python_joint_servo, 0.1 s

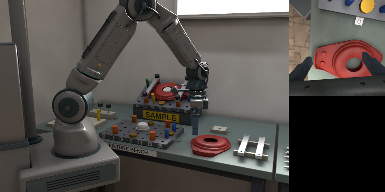R joints 29 29 28 112 -18 42 46, 522 -48 93, 2 2 -100, 61 80 3, 110. Torso joints 499. Base. Camera -140 -925 455, 44 87 -22, 90 -45 0
arm.servo_j([0.515, 0.502, 0.495, 1.963, -0.310, 0.735, 0.808])
arm.gripper.move(0.110)
torso.move(0.499)
base.move(0.000, 0.000, 0.000)

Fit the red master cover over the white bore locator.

arm.servo_j([0.506, 0.555, 0.427, 1.909, -0.301, 0.723, 0.895])
